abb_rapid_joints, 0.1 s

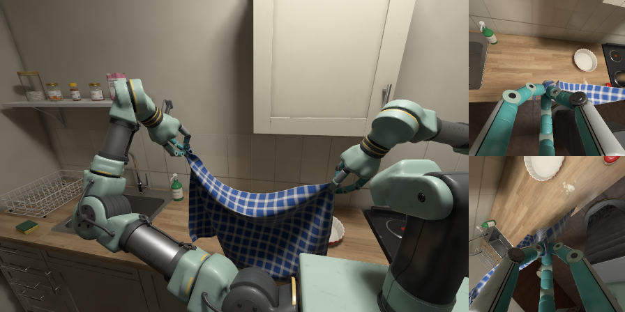R joints 122 23 -73 112 -102 102 50, 388 19 463, 29 35 -89, -91 -19 -37, 1, tips 0 -8 148, 4 5 148, -10 6 149. L joints 147 76 -85 89 -130 139 -92, 389 498 561, 63 -17 -76, 36 -81 47, 4, tips 0 6 147, 11 -6 147, -9 -7 147. Torso joints 484. Camera -209 175 786, 90 23 -37, 23 -97 -3
T_ROB_R: MoveAbsJ [122.2,22.8,-73.2,111.6,-102.1,102.4,49.9], vmax, fine, tool0;
T_ROB_R: g_MoveTo 1.0;
T_ROB_R: Set_thumb [0.0,-7.7,148.2];
T_ROB_R: Set_index [4.0,5.1,148.4];
T_ROB_R: Set_middle [-9.6,6.0,148.6];
T_ROB_L: MoveAbsJ [146.8,76.1,-85.3,88.6,-130.1,139.4,-91.9], vmax, fine, tool0;
T_ROB_L: g_MoveTo 4.2;
T_ROB_L: Set_thumb [0.0,6.5,147.1];
T_ROB_L: Set_index [11.1,-5.9,146.7];
T_ROB_L: Set_middle [-8.8,-6.9,147.0];
Set_torso [484.4];

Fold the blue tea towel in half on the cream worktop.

T_ROB_R: MoveAbsJ [130.1,20.2,-76.4,109.4,-102.2,108.6,46.2], vmax, fine, tool0;
T_ROB_R: g_MoveTo 10.8;
T_ROB_R: Set_thumb [0.0,9.8,138.6];
T_ROB_R: Set_index [-15.7,-9.2,133.9];
T_ROB_R: Set_middle [11.0,-6.3,135.2];
T_ROB_L: MoveAbsJ [147.1,80.5,-88.2,87.4,-134.7,143.4,-91.5], vmax, fine, tool0;
T_ROB_L: g_MoveTo 2.1;
T_ROB_L: Set_thumb [0.0,-7.8,138.8];
T_ROB_L: Set_index [-7.4,4.4,135.4];
T_ROB_L: Set_middle [8.9,5.3,135.1];
